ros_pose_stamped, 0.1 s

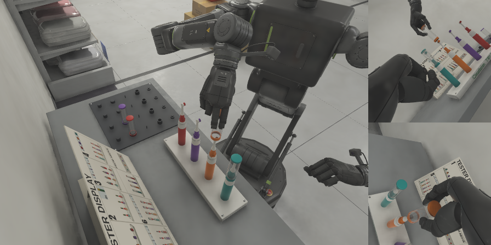R 504 -18 303, 1 -1 -100, 94 33 1, 22, tips 15 27 124, 24 64 126, 7 63 126, -10 43 56, -22 42 51. L 388 250 117, 55 -57 -61, -25 58 -77, 0, tips 35 -65 102, 21 -42 64, 6 -40 64, -10 -38 59, -22 -37 55. Base. Camera 916 159 741, -57 -40 -72, -59 80 2
right_pose: {position: {x: 0.5039, y: -0.0184, z: 0.3034}, orientation: {x: 0.577, y: 0.817, z: -0.002, w: 0.009}}
right_gripper: {position: 0.0216}
right_thumb: {thumb_x: 0.0153, thumb_y: 0.0269, thumb_z: 0.1242}
right_index: {index_x: 0.0240, index_y: 0.0635, index_z: 0.1256}
right_middle: {middle_x: 0.0068, middle_y: 0.0635, middle_z: 0.1256}
right_ring: {ring_x: -0.0101, ring_y: 0.0433, ring_z: 0.0559}
right_little: {little_x: -0.0217, little_y: 0.0417, little_z: 0.0512}
left_pose: {position: {x: 0.3878, y: 0.2498, z: 0.1172}, orientation: {x: -0.238, y: 0.864, z: -0.389, w: 0.212}}
left_gripper: {position: 0.0000}
left_thumb: {thumb_x: 0.0347, thumb_y: -0.0651, thumb_z: 0.1022}
left_index: {index_x: 0.0207, index_y: -0.0422, index_z: 0.0637}
left_middle: {middle_x: 0.0058, middle_y: -0.0398, middle_z: 0.0642}
left_ring: {ring_x: -0.0099, ring_y: -0.0377, ring_z: 0.0588}
left_little: {little_x: -0.0221, little_y: -0.0374, little_z: 0.0549}
base: {forward: 0.0000, left: 0.0000, turn_left: 0.000}

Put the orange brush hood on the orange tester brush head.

right_pose: {position: {x: 0.5036, y: -0.0191, z: 0.3005}, orientation: {x: 0.577, y: 0.817, z: 0.004, w: 0.006}}
right_gripper: {position: 0.0071}
right_thumb: {thumb_x: 0.0171, thumb_y: 0.0450, thumb_z: 0.1191}
right_index: {index_x: 0.0225, index_y: 0.0557, index_z: 0.1232}
right_middle: {middle_x: 0.0063, middle_y: 0.0545, middle_z: 0.1219}
right_ring: {ring_x: -0.0102, ring_y: 0.0437, ring_z: 0.0556}
right_little: {little_x: -0.0210, little_y: 0.0408, little_z: 0.0521}
left_pose: {position: {x: 0.3878, y: 0.2496, z: 0.1172}, orientation: {x: -0.238, y: 0.865, z: -0.388, w: 0.212}}
left_thumb: {thumb_x: 0.0347, thumb_y: -0.0649, thumb_z: 0.1014}
left_middle: {middle_x: 0.0058, middle_y: -0.0398, middle_z: 0.0641}
left_ring: {ring_x: -0.0100, ring_y: -0.0377, ring_z: 0.0587}
left_little: {little_x: -0.0217, little_y: -0.0371, little_z: 0.0549}
base: {forward: -0.0001, left: 0.0000, turn_left: 0.000}
